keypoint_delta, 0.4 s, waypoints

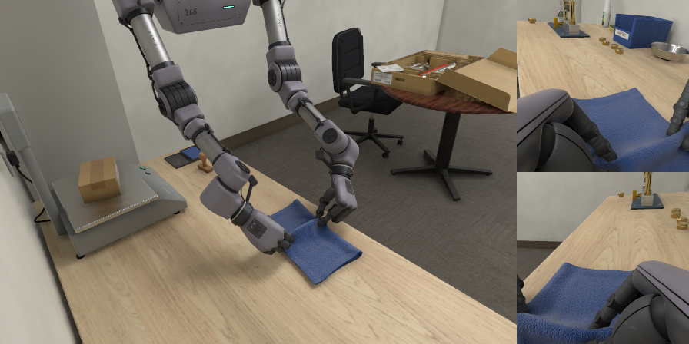R 35 616 688, 49 78 39, 56 6 -82, 1, tips 16 30 124, 21 50 125, 5 43 64, -12 41 57, -27 38 52. L 131 617 753, -60 76 -24, -43 -5 90, 1, tips 15 -30 124, 21 -49 125, 5 -44 64, -12 -41 57, -28 -40 51. Base. Camera 649, -4 51 86, 100 7 0

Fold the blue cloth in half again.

R507421493516501475511496482t500512497i499486494m500501499r500502499l500501499 L504419492516505473512500482t501487497i499512495m500499499r500498499l500499500 B500500500
